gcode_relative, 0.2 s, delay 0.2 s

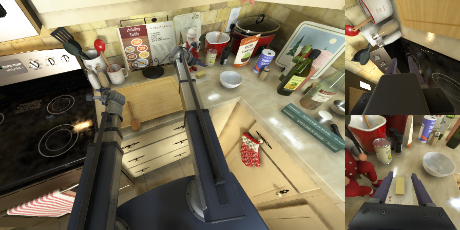R 765 -557 119, 9 -83 -55, -99 -11 0, 52. L 703 125 142, 80 40 -45, -56 21 -80, 32. Camera 29 -29 703, 55 -23 -80, -39 -92 0

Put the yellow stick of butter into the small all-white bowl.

T1 G91 G1 X-0.3 Y0.8 Z-19.7
T2 G91 G1 X0.6 Y-0.1 Z-22.2 A-0.4 B0.9 C0.0 S31.9
